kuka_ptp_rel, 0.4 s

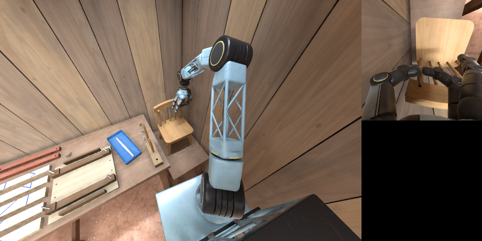R joints 30 42 26 91 -22 53 -94, 769 -157 471, -1 -1 -100, -13 99 0, 4, tips 0 -16 158, 30 95 176, 0 11 160, -30 95 176. Torso joints 531. Camera 14 174 1162, 63 -25 -73, -37 -93 0

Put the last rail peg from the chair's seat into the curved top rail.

PTP_REL {A1 -0.65, A2 0.89, A3 -0.08, A4 -1.72, A5 -0.07, A6 0.84, A7 0.13}
GRIP(0.6)
